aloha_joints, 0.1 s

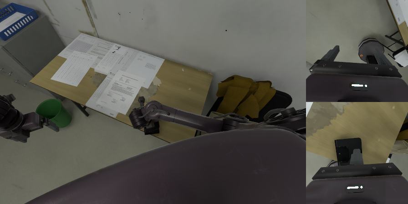R joints 15 23 -53 92 -42 -93 101, 405 -142 83, 25 -42 -87, -22 -90 38, 0. L joints 66 65 -76 101 -84 -12 125, 440 327 242, 0 0 -100, 0 -100 0, 110. Torso joints 866. Camera 117 -22 809, 46 -18 -87, -36 -93 0
[1.151, 1.129, -1.334, 1.767, -1.460, -0.201, 2.177, 1.00, 0.261, 0.404, -0.918, 1.598, -0.733, -1.625, 1.764, 0.00, 0.866]

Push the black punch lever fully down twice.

[1.151, 1.127, -1.335, 1.764, -1.460, -0.201, 2.176, 1.00, 0.296, 0.427, -0.982, 1.548, -0.702, -1.557, 1.792, 0.00, 0.866]
